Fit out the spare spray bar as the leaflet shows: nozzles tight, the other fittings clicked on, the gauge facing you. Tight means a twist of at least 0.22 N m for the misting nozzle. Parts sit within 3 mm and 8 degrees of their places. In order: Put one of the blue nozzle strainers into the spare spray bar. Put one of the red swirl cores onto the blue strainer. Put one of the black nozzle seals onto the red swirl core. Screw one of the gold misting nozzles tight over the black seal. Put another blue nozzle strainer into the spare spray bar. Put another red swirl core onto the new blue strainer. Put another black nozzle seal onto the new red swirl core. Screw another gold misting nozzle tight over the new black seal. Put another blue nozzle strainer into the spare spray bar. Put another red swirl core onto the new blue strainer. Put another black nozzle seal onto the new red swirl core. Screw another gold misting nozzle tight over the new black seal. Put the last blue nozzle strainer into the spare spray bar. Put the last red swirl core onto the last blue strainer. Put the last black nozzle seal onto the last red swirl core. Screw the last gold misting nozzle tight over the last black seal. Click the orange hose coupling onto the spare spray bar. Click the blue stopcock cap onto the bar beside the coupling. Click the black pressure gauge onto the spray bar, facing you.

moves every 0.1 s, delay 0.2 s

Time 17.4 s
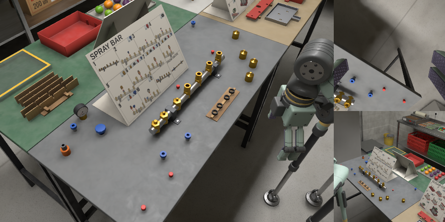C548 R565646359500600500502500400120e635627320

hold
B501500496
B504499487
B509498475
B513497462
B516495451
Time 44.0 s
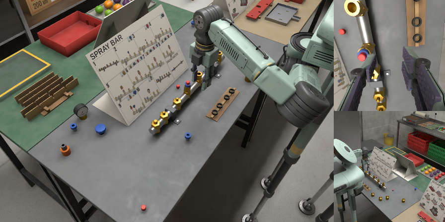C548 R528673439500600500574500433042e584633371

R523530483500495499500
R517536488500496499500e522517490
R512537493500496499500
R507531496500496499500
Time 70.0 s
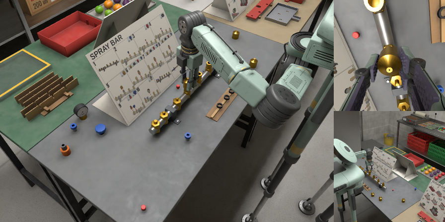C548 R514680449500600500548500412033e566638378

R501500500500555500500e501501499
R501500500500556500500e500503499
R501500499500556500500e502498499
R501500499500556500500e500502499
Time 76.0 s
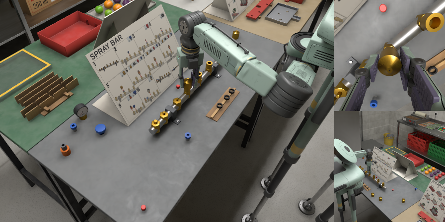C548 R514681449500600500597500522033e571629379

R500500501500523500500
R500500501500546500500
R500500501500556500500
R500500501500557500500e490522498
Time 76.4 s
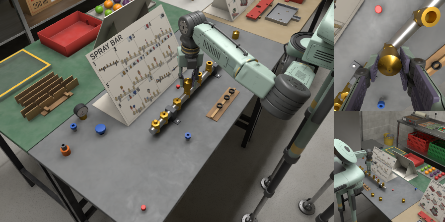C548 R514681449500600500600500490033e569633379

R500500501500556500500e497506500
R500501501500557500500e498504500
R499501500500556500500e499502500
R499501500500556499500e498503500
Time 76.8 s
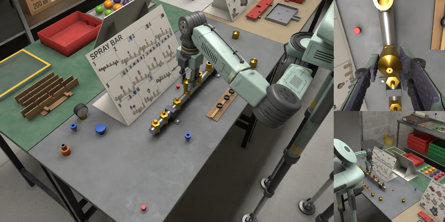C548 R514681449499600500560500420033e566639378

R499501500500555500500e500500500
R500501500500557500500e500501500
R500501500500556500500e501498500
R500501500500556500500e500500500
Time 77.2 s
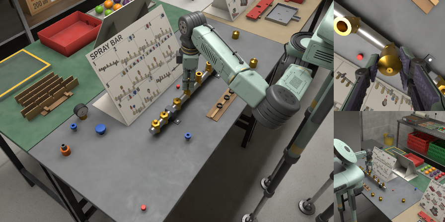C548 R514681449500600500480500402033e566639378

R500501500500557500500e501498500
R500500500500556500500e500500500
R500501500500556500500e501498500
R500501500500556501500e500500500
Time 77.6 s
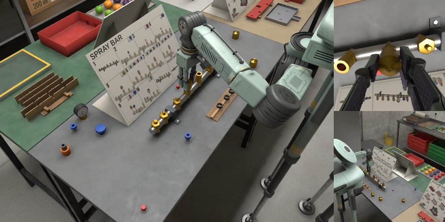C548 R514681449500600500415500448033e566639378

R500500500500555501500e499505499
R499500500500557500500e500502499
R500500499500556500500e500501500
R500500499500556500500e502498499
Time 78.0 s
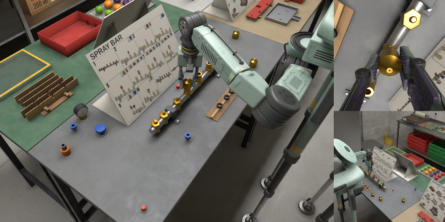C548 R514681449500600500404500528033e566639378

R500500499500557500500e501500499
R499500500500557501500e501498500
R500499500500557501500e500501500
R500499500501555500500e501498500
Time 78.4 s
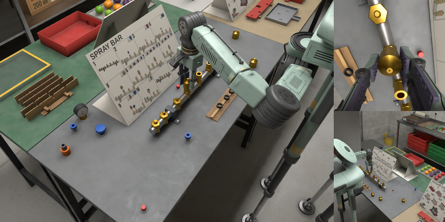C548 R514681449500600500456500590033e566639378

R500499500500557500500e498505499
R500499500500556501500e496510499
R500500500501557500500e499505499
R500500500501553500514e499504500
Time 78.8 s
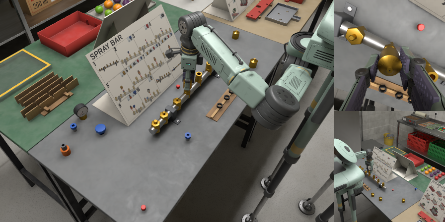C548 R514681449500600500536500593033e565641378

R500500500500532500510
R500500500500512500500
hold
R500500500500496500500
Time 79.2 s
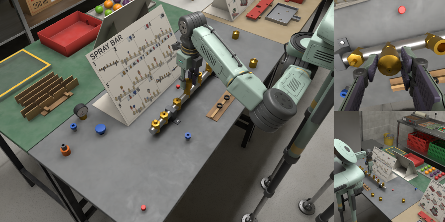C548 R514681449500600500577500564043e565642378

R500500500500477500500e504492500
R500500500500457500500e508483500
R501500500500447500500e510478501
R500500500500444500500
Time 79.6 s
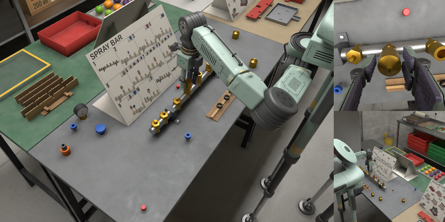C548 R514681449500600500553500585043e566639378

R500500499501444500500e510479503
R500500499501445500500e507486502
R500500500500445500500e503493501
R500500501500446500500e500499501
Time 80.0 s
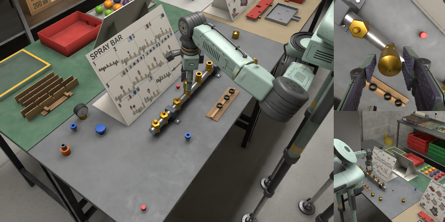C548 R514681449500600500472500596043e570631379

R500500501500444500500e500499501
R500500500500445500500e498504499
R500500500500445500500
R500500500500445500500e500500500
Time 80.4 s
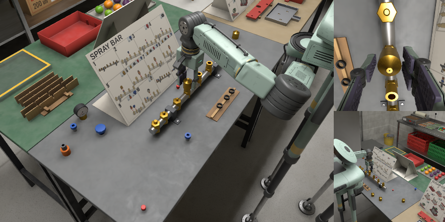C548 R514681449500600500411500546043e570631379

R500500500500445500500
R500500500501448500500e499504499
R500500500501467500500
R500501500500488499500
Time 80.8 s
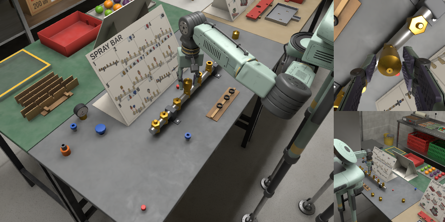C548 R514681449500600500405500469043e570630379

R500500500
R500500500500500500481
R500500500
hold
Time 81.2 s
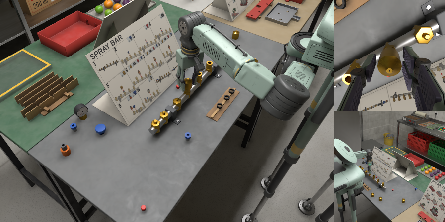C548 R514681449500600500409500458042e570631379

hold
hold
hold
hold
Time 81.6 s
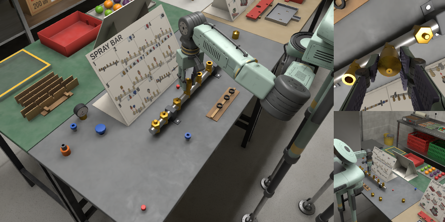C548 R514681449500600500409500458033e570631379

hold
R500500500500504500500
R500500500500521500500
R500500500500540500500
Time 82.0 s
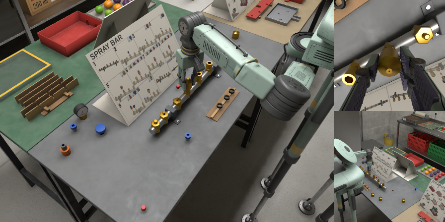C548 R514681449500600500408500460033e570631379

R500500500500550500500e490522498
R500500500500552500500e494515498
R500500500500553500500e499504499
R500500499500552500500e499504499
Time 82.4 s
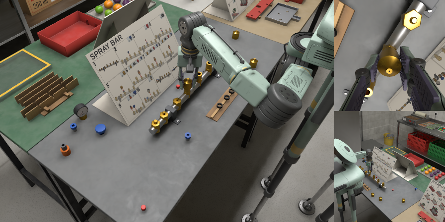C548 R514681449500600500403500525032e566639378

R500500499500551500500e501498500
R500500499500552500500e500501500
R500500500500552500500e500500500
R500500499500550500500e500500500
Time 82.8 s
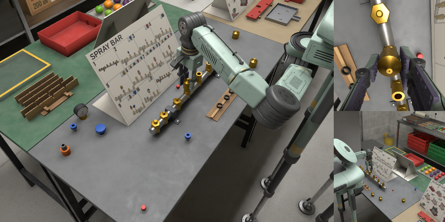C548 R514681449500600500448500586032e566639378

R500500499500540500500e500502499
R500500499500528500500e499505499
R500500500500525500500e503496499
R500500500500524500500e503493500
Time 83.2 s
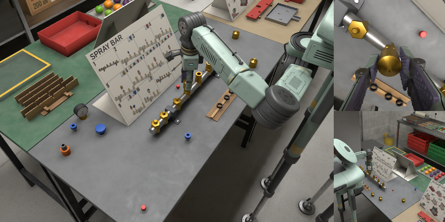C548 R514681449500600500505500600032e566640378

R500500500500523500500
R500500499500522500500e499505499
R501500499500515500500
R500500500500493500500
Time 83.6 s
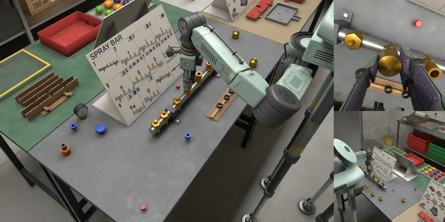C548 R514681449500600500536500593033e566639378

hold
hold
hold
hold
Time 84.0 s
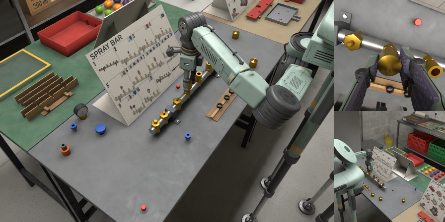C548 R514681449500600500531500595032e566639378

R499500500500498500515
hold
hold
hold
hold
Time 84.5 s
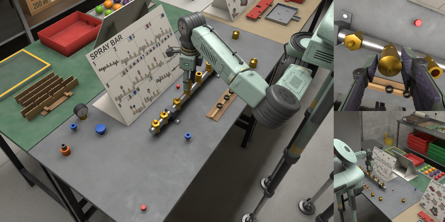C548 R513681449500600500530499595045e566639378

hold
R500495500500500500494
R501485500
R501477500500500501500
R500473497e503486503
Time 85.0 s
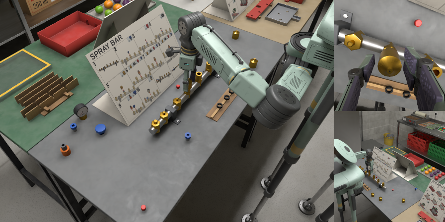C548 R513680449500600500530500595045e566638379

R499475489499498500500
R500483479500497500500
R499494467500496500500
R498505457500494500500e524509483
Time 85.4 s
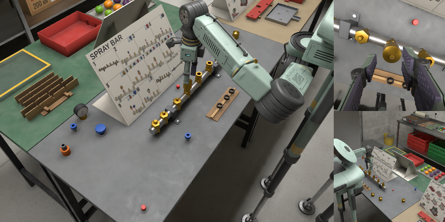C548 R514669446500600500528500596042e569634378

R498514450500492500500e532505482
R499520448500492500500e537499484
R500522449500492500500e534504485
R501524453499492500500e526512487
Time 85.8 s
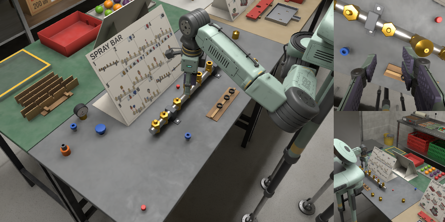C548 R513672427499600501519500598042e582636371

R500528457499492500500e521517488
R498533464500493500500e516519490
R497533474500494500500e510518493
R499530484499496500500e507515495
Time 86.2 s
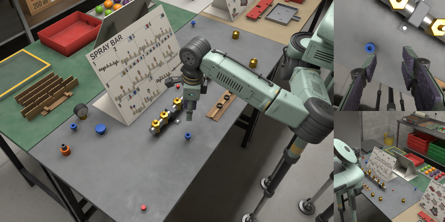C548 R513684408500600500507500600042e592643365

R500522492e504510497
R500510497
hold
R500500500
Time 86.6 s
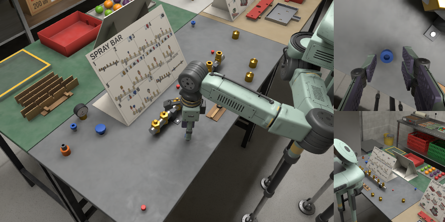C548 R512695402500600500503500600042e593648364

hold
R501502500500499500493
R501507498
R501509497500499500477
hold
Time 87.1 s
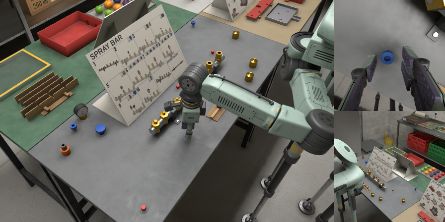C548 R513696401500600500502500600035e594648364

R500501499
hold
hold
R500500500500500500495
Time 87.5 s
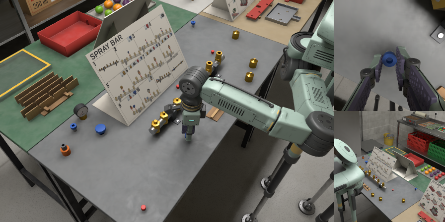C548 R513698401500600500501500600022e594649363

hold
hold
R501490501
R503480504500499500500
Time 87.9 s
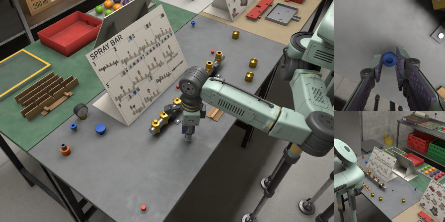C548 R513698401500600500501500600021e594649363

R510475516500497500500e501484503
R517475529500496500500e502481504
R522476537500495500500e502481504
R524478541501494499500e500481505
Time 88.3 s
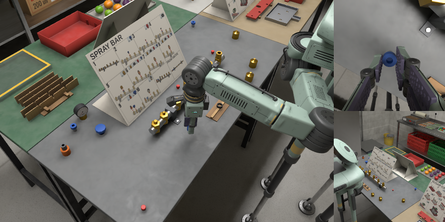C548 R517688407499600499498500600021e595643365

R523481543501493499500e497481506
R520483545501492499500e492481508
R517483547501492499500e487478511
R514482548501493499500e482479513
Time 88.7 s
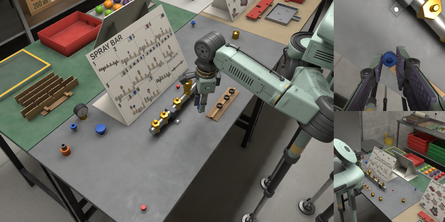C548 R526679425499600500488500599021e594635367

R510481549501493500500e470490514
R504481549501492500500e463492517
R496483549500493500500e454495522
R491484550500494500500e449498528
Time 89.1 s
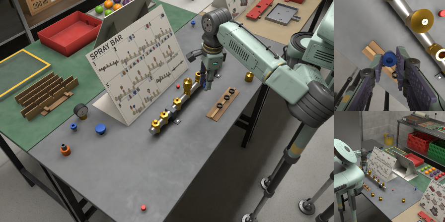C548 R530672445499600500477500597021e583629373

R489489545501495500500e454503527
R490495535501496500500e467499523
R493504521
R496510509
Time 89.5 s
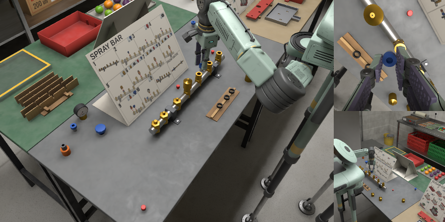C548 R526667464500600500469500595021e564628385

R499509502
R500504500500500500500
hold
hold
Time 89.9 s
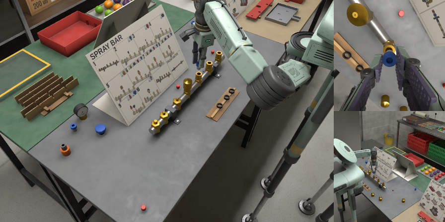C548 R526670466500600500469500595021e562629386

hold
R500502500
R501504500
R502505500
R502506500
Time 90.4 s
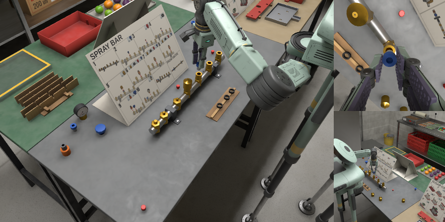C548 R526671466500600500469500595021e562629386

R501506500
R501506501
R501505501
R500505500
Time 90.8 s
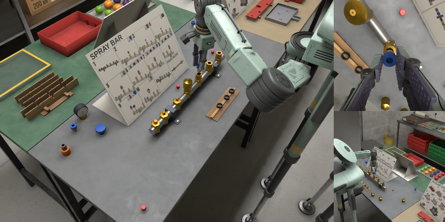C548 R526673466500600500469500595021e562630385

R499505500
R500506500
R500506500
R500505500
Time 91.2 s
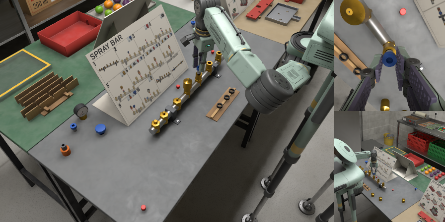C548 R526675467500600500469500595021e561632385

R500505500
R500506500
R500506500
R500505500
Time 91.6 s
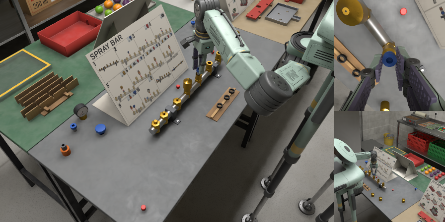C548 R526678466500600500469500595021e561633384

R500505500
R500505500
R500505500
R500505500
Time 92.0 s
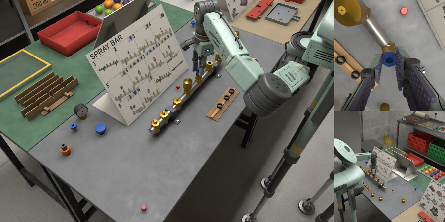C548 R526680466500600500469500595021e560634384

R500504500
hold
hold
R500500500
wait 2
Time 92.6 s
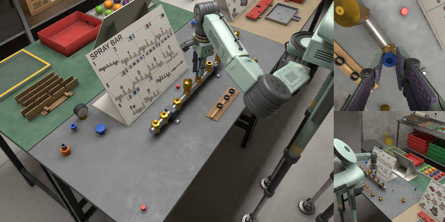C548 R526681466500600500469500595021e560635384

hold
R500500500500500500515
hold
hold
hold
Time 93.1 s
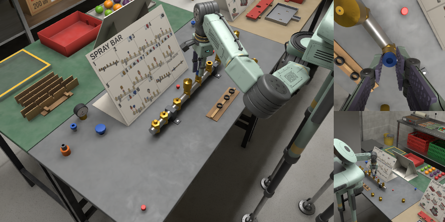C548 R526681466500600500469500595027e560635384

hold
hold
R500498500500499500497
R499491500500496500500
R498486500500492500500
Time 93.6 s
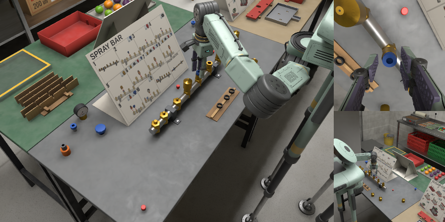C548 R526681466500600500469500595036e560635384

R497485501500487500500
R495488501500483500500e504485504
R493491501500481500500e504484505
R491495500500481500500e501491504
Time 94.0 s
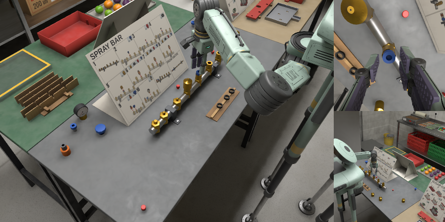C548 R525675467500600500455500589033e561630386

R490498501500481500500e494502504
R490500501500482500500e492507503
R489501501500482500500
R489501500500481500500
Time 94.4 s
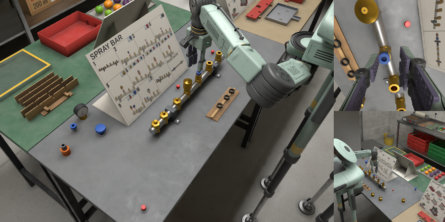C548 R521673467500600500432500573033e560629387

R490502500500481500500
R491503500500482500500
R491504501500481500500e496502502
R491504501500481501500e493508502
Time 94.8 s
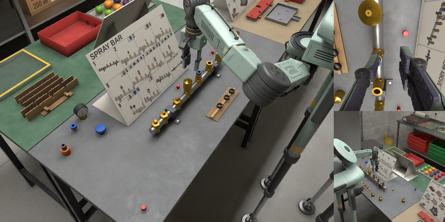C548 R517674467500600500414500552033e559627389

R491505500500482501500e495505502
R492505500500482500500e498498503
R493505501500481500500e500494503
R493506501500481500500e499498502
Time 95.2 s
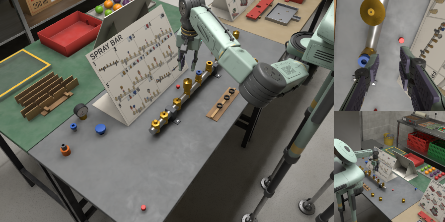C548 R513676467500600500404500526033e557629390

R494507501500482500500e495508500
R495508500500482500500e494512499
R495508500500482500500
R495508500500482500500
